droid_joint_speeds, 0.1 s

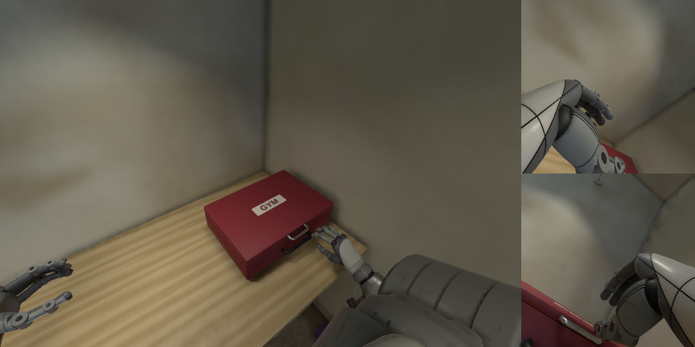R joints -30 6 28 94 -30 44 50, 348 -524 968, 90 -7 -42, 42 -3 91, 31, tips 15 27 134, 25 74 135, 6 74 135, -11 74 131. L joints 36 66 -59 126 103 12 48, 555 90 1169, -7 -100 0, -100 7 -3, 59, tips 12 -13 134, 25 -88 136, 7 -88 135, -11 -89 132. Torso joints 884. Base. Head -41 36. Camera 118 -58 1599, 61 -54 -58, -66 -75 0

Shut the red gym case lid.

[-0.19, 0.00, 0.02, 0.26, 0.00, -0.06, 0.12, 0.71, 0.000, 0.000, 0.000, 0.000, 0.000, 0.000, 0.000, 0.000, 0.000, 0.000, 0.000, 0.000, 0.00, 0.00, 0.00, 0.00, 0.00, 0.00, 0.00, 0.43, 0.000, 0.000, 0.000, 0.000, 0.000, 0.000, 0.000, 0.000, 0.000, 0.000, 0.000, 0.000, 0.000, 0.000, 0.000, 0.00, 0.00, 0.00]
